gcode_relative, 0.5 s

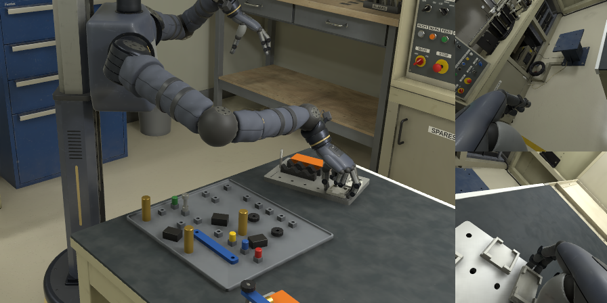R 642 -294 28, 1 0 -100, 84 -54 1, 50, tips 15 14 124, 24 79 125, 6 79 125, -10 43 56, -22 42 51. L 423 293 256, 0 0 -100, -100 0 0, 96, tips 15 12 123, 21 -106 124, 4 -106 125, -12 -107 122, -28 -104 102. Base. Camera 275 -1794 802, 4 91 -41, 100 -3 3

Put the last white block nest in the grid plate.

T1 G91 G1 X-4.3 Y-4.5 Z29.9 A0.0 B0.0 C0.0 S60.8
T1 M100 (thumb) -0.2 -8.0 0.1
T1 M100 (index) 0.0 6.1 0.1
T1 M100 (middle) -0.2 7.0 0.1
T1 M100 (ring) 0.2 -1.2 4.2
T1 M100 (little) -0.3 -1.0 1.1
